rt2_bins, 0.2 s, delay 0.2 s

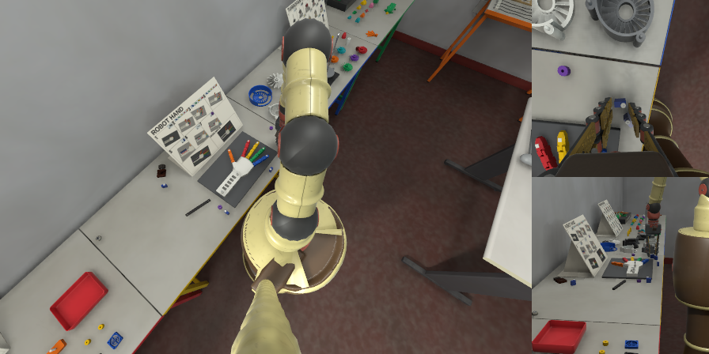R 339 -402 35, 0 0 -100, -97 -23 0, 33. Camera 14 140 974, 26 -31 -91, -77 -64 0

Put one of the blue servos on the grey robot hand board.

0 128 128 128 128 128 128 255
